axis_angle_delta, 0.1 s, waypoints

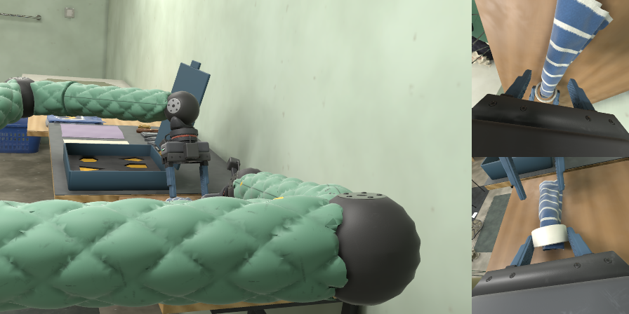R 675 206 40, -6 81 -59, 100 8 0, 63. L 666 310 68, 2 -43 -90, 100 5 0, 73. Camera 215 -846 476, 43 87 -24, 90 -41 11

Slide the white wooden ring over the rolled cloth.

right position: 0.0 -0.1 0.0; rotation: -0.95 -0.30 0.12 0.7; gripper: 5.8
left position: 0.0 0.0 0.0; rotation: 0.98 0.04 -0.18 0.6; gripper: 7.8
